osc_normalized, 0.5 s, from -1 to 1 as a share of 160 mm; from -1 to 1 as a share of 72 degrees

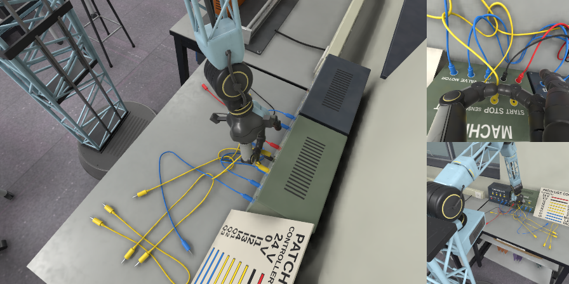R 843 -146 119, 44 -1 -90, 3 100 0, 0, tips 0 -12 159, 30 94 177, 0 7 161, -30 94 176. Camera 811 -469 712, -15 44 -89, 93 37 3

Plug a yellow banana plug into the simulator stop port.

[0.055, -0.004, 0.037, 0.000, 0.000, 0.000, 1.00, 0.000, 0.000, 0.000, 0.000, 0.000, 0.000, 0.000, 0.000, 0.006, 0.000, 0.000, 0.000]
